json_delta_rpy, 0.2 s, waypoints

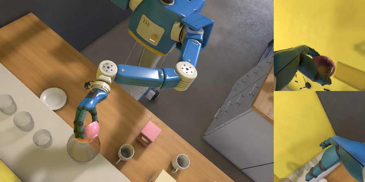R 433 -335 505, 69 66 -29, 71 -70 8, 96, tips 15 -12 123, 21 106 124, 4 106 125. L 823 166 478, 62 59 -52, -70 12 -71, 81, tips 15 2 125, 21 -96 126, 4 -92 126. Camera 989 299 1175, -50 -12 -86, -58 78 22

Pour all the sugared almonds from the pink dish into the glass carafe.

{"right": {"position": {"x": -0.5, "y": 0.4, "z": 0.2}, "rotation": {"roll": -0.1, "pitch": -0.1, "yaw": 0.0}}, "left": {"position": {"x": -0.7, "y": -4.2, "z": -0.4}, "rotation": {"roll": 5.4, "pitch": -0.9, "yaw": 0.0}, "grip": 0.69, "thumb": {"thumb_x": 0.7, "thumb_y": -16.8, "thumb_z": 0.9}, "index": {"index_x": -0.8, "index_y": 9.5, "index_z": 1.1}, "middle": {"middle_x": 0.1, "middle_y": 6.6, "middle_z": -0.4}}}
